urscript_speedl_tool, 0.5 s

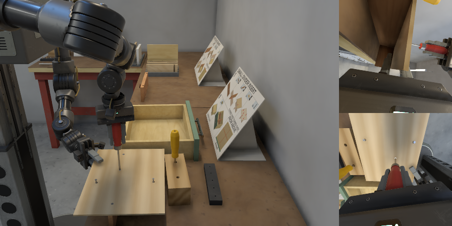R -167 464 789, 0 100 0, -96 0 -29, 27. L -245 581 827, 67 0 -74, 0 -100 0, 22. Base. Camera 1469, 0 42 91, 100 0 0

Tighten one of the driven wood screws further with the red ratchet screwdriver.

speedl(in_tool([-0.073, -0.019, -0.052, 0.00, -0.01, -0.27]), a=5) # right
rq_move(255) # right
speedl(in_tool([0.000, 0.000, 0.000, 0.00, 0.00, 0.00]), a=5) # left
rq_move(204) # left
set_base([0.000, 0.000, 0.000])
